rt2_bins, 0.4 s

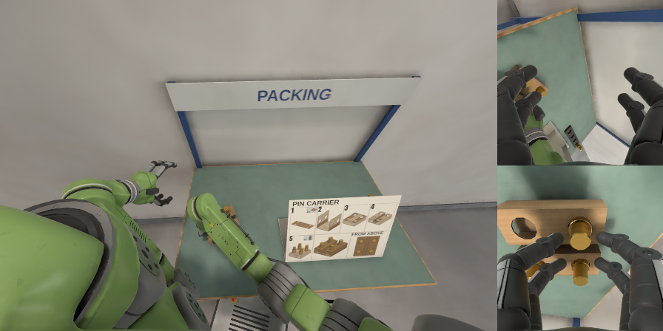R 340 239 81, 11 8 -99, -61 79 0, 37, tips 18 -26 147, 18 27 147, -18 26 147, -18 -26 147. L 372 381 331, 71 0 -71, 71 0 71, 103, tips 19 60 147, 18 -59 147, -18 -59 146, -18 59 146. Base. Head 14 50. Camera 106 21 835, 62 16 -77, 24 -97 0

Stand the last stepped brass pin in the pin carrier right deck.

0 141 112 159 128 128 120 180 128 128 128 128 128 128 128 128 128 128 128 128 128 128 128 128 128 128 47 128 128 128 128 128 128 128 128 128 128 128 128 128 128 128 128 128
